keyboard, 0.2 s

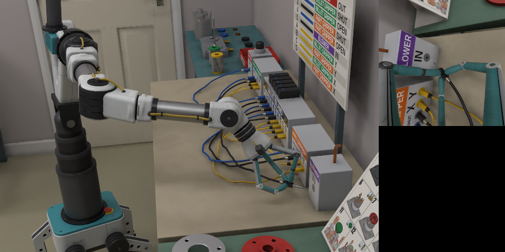R 242 843 1248, 60 76 -24, -71 65 28, 11, tips 0 -9 165, 12 7 166, -11 5 166. Base. Camera 877, -3 45 89, 100 6 0

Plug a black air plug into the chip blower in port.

> d5 f1 s5 q3 x11 index 1 0 1 middle -1 1 1
